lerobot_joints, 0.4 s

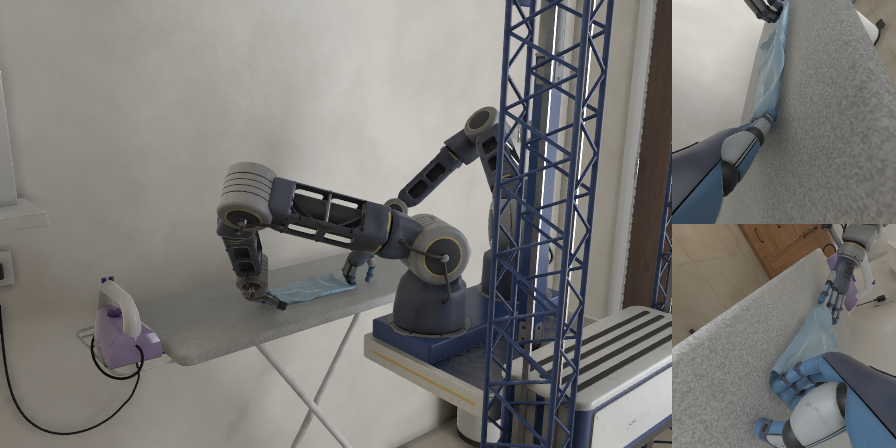R joints 44 59 52 117 -58 12 -44, 667 -84 896, 22 -13 -97, 17 98 -10, 30, tips 13 18 104, 18 60 106, 4 61 105, -10 61 103. L joints 66 68 50 116 9 -5 -111, 678 244 862, 28 10 -96, -62 78 -10, 25, tips 47 -87 62, 22 -121 81, 4 -129 85, -15 -121 82. Torso joints 600. Camera -619 1012 1498, 76 -60 -25, -62 -79 0
{"right_j1.pos": 43.9, "right_j2.pos": 58.8, "right_j3.pos": 52.2, "right_j4.pos": 116.8, "right_j5.pos": -57.7, "right_j6.pos": 11.8, "right_j7.pos": -43.6, "right_grip.pos": 37, "right_thumb_x.pos": 12.7, "right_thumb_y.pos": 18.1, "right_thumb_z.pos": 104.3, "right_index_x.pos": 18.2, "right_index_y.pos": 60.3, "right_index_z.pos": 105.7, "right_middle_x.pos": 3.7, "right_middle_y.pos": 61.1, "right_middle_z.pos": 105.3, "right_ring_x.pos": -10.4, "right_ring_y.pos": 61.2, "right_ring_z.pos": 102.5, "left_j1.pos": 65.9, "left_j2.pos": 67.7, "left_j3.pos": 50.2, "left_j4.pos": 116.3, "left_j5.pos": 8.9, "left_j6.pos": -4.6, "left_j7.pos": -111.1, "left_grip.pos": 31, "left_thumb_x.pos": 46.7, "left_thumb_y.pos": -87.3, "left_thumb_z.pos": 62.5, "left_index_x.pos": 22.5, "left_index_y.pos": -121.1, "left_index_z.pos": 80.9, "left_middle_x.pos": 3.5, "left_middle_y.pos": -128.8, "left_middle_z.pos": 85.2, "left_ring_x.pos": -14.8, "left_ring_y.pos": -121.4, "left_ring_z.pos": 82.3, "t1.pos": 600.0}

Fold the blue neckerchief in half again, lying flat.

{"right_j1.pos": 45.2, "right_j2.pos": 58.5, "right_j3.pos": 54.2, "right_j4.pos": 116.9, "right_j5.pos": -56.7, "right_j6.pos": 13.8, "right_j7.pos": -44.4, "right_grip.pos": 21, "right_thumb_x.pos": 13.2, "right_thumb_y.pos": 28.3, "right_thumb_z.pos": 102.8, "right_index_x.pos": 17.7, "right_index_y.pos": 52.3, "right_index_z.pos": 104.8, "right_middle_x.pos": 3.7, "right_middle_y.pos": 56.1, "right_middle_z.pos": 105.3, "right_ring_x.pos": -10.4, "right_ring_y.pos": 53.9, "right_ring_z.pos": 102.5, "left_j1.pos": 65.7, "left_j2.pos": 67.4, "left_j3.pos": 50.0, "left_j4.pos": 116.3, "left_j5.pos": 9.1, "left_j6.pos": -4.7, "left_j7.pos": -111.0, "left_grip.pos": 30, "left_thumb_x.pos": 47.0, "left_thumb_y.pos": -86.9, "left_thumb_z.pos": 62.3, "left_index_x.pos": 21.7, "left_index_y.pos": -118.9, "left_index_z.pos": 83.6, "left_middle_x.pos": 3.5, "left_middle_y.pos": -128.8, "left_middle_z.pos": 85.3, "left_ring_x.pos": -14.9, "left_ring_y.pos": -121.5, "left_ring_z.pos": 82.1, "t1.pos": 599.8}
